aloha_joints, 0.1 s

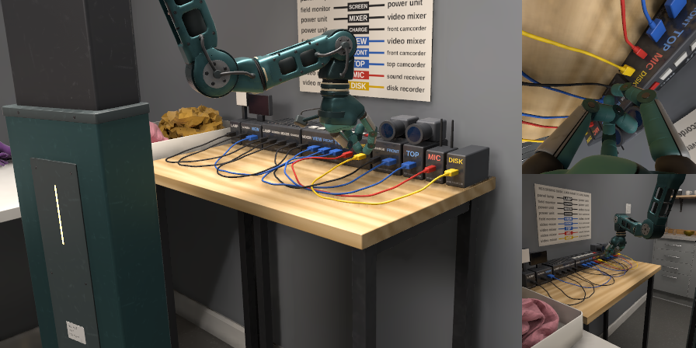R joints 39 11 94 -2 -110 -26, 435 -244 64, 56 -13 -82, 80 -19 57, 20, tips 0 30 106, 11 6 153, -11 6 153. Torso joints 773. Base. Camera -724 -786 355, 79 55 -26, 56 -83 -5
[0.677, 0.192, 1.644, -0.036, -1.915, -0.455, 0.13, 0.000, 0.030, 0.106, 0.011, 0.006, 0.153, -0.011, 0.006, 0.153, 0.773, 0.000, 0.000, 0.000]

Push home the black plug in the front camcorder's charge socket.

[0.678, 0.223, 1.572, -0.041, -1.873, -0.451, 0.13, 0.000, 0.028, 0.104, 0.011, 0.006, 0.152, -0.011, 0.006, 0.153, 0.773, 0.000, 0.000, 0.000]
